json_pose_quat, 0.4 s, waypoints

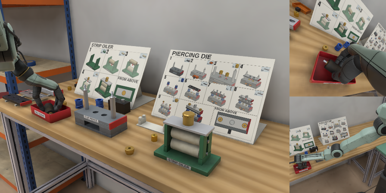R 624 433 38, 0 0 -100, 77 -63 0, 32, tips 19 30 149, 28 81 150, 6 80 149, -16 78 146. Base. Camera -127 -349 428, 87 38 -33, 40 -92 -1
{"arm": {"position": [0.624, 0.433, 0.038], "rotation": [0.001, 0.903, 0.429, -0.002], "gripper": 0.032, "thumb": [0.019, 0.030, 0.149], "index": [0.028, 0.081, 0.150], "middle": [0.006, 0.080, 0.149], "ring": [-0.016, 0.078, 0.146]}, "base": [0.000, 0.000, 0.000]}

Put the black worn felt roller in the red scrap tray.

{"arm": {"position": [0.625, 0.434, 0.043], "rotation": [0.000, 0.903, 0.429, -0.001], "gripper": 0.034, "thumb": [0.019, 0.029, 0.149], "index": [0.028, 0.083, 0.151], "middle": [0.006, 0.081, 0.149], "ring": [-0.016, 0.079, 0.146]}}
